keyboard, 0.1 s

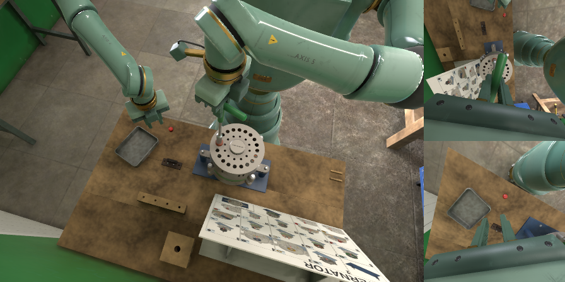R -182 682 374, 0 100 1, 91 0 42, 26. L 22 444 278, 0 100 0, 59 0 81, 14. Base. Camera 1574, 0 91 41, 100 0 0

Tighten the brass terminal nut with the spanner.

L> e6 x14
